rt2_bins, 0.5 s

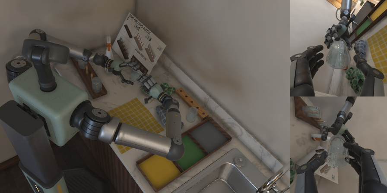R 551 -152 1142, 17 98 5, -17 -2 99, 52, tips 0 -38 145, 23 21 147, 0 32 146, -23 23 147. L 554 -89 1140, 15 -99 -8, -43 1 -90, 81, tips 0 50 145, 23 -48 147, 0 -49 147, -23 -48 146. Base. Camera -400 -730 2320, 56 32 -76, 57 -82 8

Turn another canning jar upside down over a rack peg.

0 128 128 128 128 128 128 180 128 128 128 128 128 128 128 128 128 128 128 128 128 129 128 128 128 128 112 128 124 128 128 133 128 128 132 128 128 133 128 128 128 128
